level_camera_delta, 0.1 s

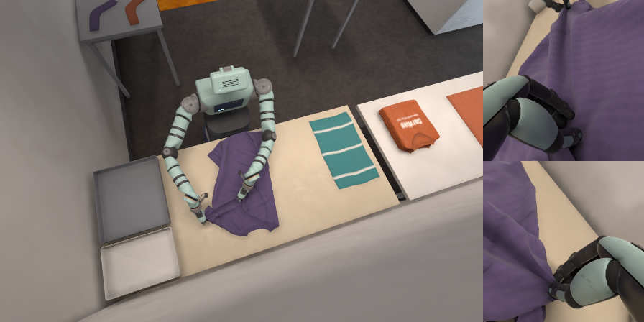R -185 1400 143, 2 100 -5, 37 -5 -93, 0, tips 14 34 104, 17 46 105, 4 45 104. L 35 1416 282, 0 100 0, 47 0 88, 11, tips 13 -27 104, 18 -51 105, 3 -51 105. Base. Camera 1430, 2 94 34, 100 -3 0

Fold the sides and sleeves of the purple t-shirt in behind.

R497503499501499500501t501517492i499489495m500495498 L501504500500500500501t500501500i500500499m500501499 B500500500
